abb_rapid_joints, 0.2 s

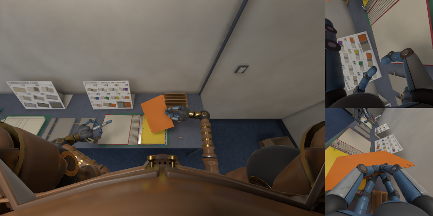R joints -19 -13 23 104 81 -79 10, 512 -38 225, 25 94 -23, 96 -28 -9, 1, tips 0 -9 178, 10 0 178, 0 11 178, -10 1 179. L joints 30 -12 32 113 52 -95 -33, 406 508 166, 65 -30 -70, -74 -44 -51, 24, tips 0 22 162, 143 0 160, 0 -22 163, -146 0 158. Torso joints 642. Base. Head 0 60. Camera 99 1 1011, 50 0 -87, 0 -100 0
T_ROB_R: MoveAbsJ [-19.3,-12.8,23.2,104.0,80.9,-79.1,10.1], vmax, fine, tool0;
T_ROB_R: g_MoveTo 0.9;
T_ROB_R: Set_thumb [0.0,-9.2,178.2];
T_ROB_R: Set_index [9.7,0.4,178.3];
T_ROB_R: Set_middle [-0.2,11.3,177.7];
T_ROB_R: Set_ring [-9.7,1.4,178.6];
T_ROB_L: MoveAbsJ [29.5,-12.0,32.4,112.5,52.2,-94.5,-32.6], vmax, fine, tool0;
T_ROB_L: g_MoveTo 23.7;
T_ROB_L: Set_thumb [0.0,21.7,162.5];
T_ROB_L: Set_index [143.3,0.1,160.0];
T_ROB_L: Set_middle [-0.1,-21.6,163.0];
T_ROB_L: Set_ring [-145.9,0.2,157.5];
Set_torso [641.8];
Set_base [0.0,0.0,0.0];
Set_head [-0.1,60.2];

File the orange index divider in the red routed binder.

T_ROB_R: MoveAbsJ [-18.5,-18.8,18.1,104.0,83.7,-69.5,15.6], vmax, fine, tool0;
T_ROB_R: g_MoveTo 0.0;
T_ROB_R: Set_thumb [0.0,18.6,158.3];
T_ROB_R: Set_index [-27.4,-1.4,147.3];
T_ROB_R: Set_middle [-0.4,-25.5,147.8];
T_ROB_R: Set_ring [30.2,-0.5,145.7];
T_ROB_L: MoveAbsJ [29.5,-11.9,32.4,112.5,52.1,-94.5,-32.5], vmax, fine, tool0;
T_ROB_L: g_MoveTo 24.0;
T_ROB_L: Set_index [146.6,0.1,156.8];
T_ROB_L: Set_middle [-0.1,-21.1,162.3];
T_ROB_L: Set_ring [-145.8,0.2,157.6];
Set_base [-0.1,0.0,0.0];
